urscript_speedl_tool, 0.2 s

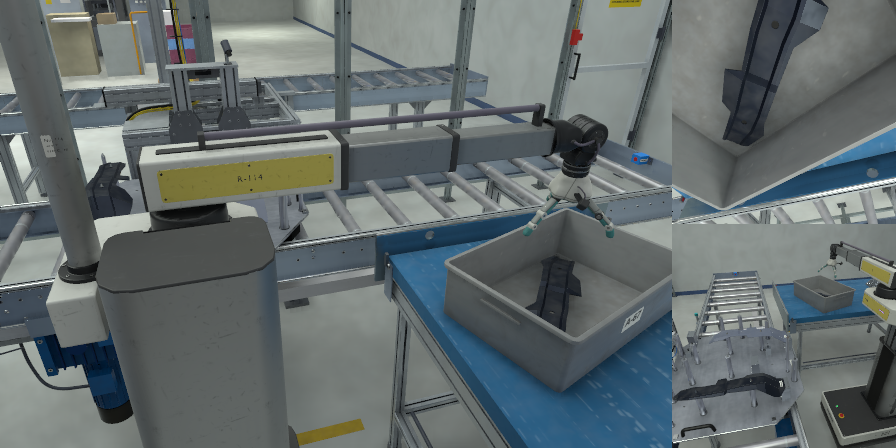R 559 585 1081, 3 100 9, -81 -3 58, 142, tips 0 -109 127, 96 55 129, -96 55 128. Camera 890, 0 47 88, 100 0 0

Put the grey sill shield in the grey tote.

speedl(in_tool([-0.008, 0.000, -0.079, 0.01, 0.02, 0.00]), a=5)
rq_move(0)
set_thumb([0.000, 0.000, 0.000])
set_index([0.000, 0.000, 0.000])
set_middle([0.000, 0.000, 0.000])
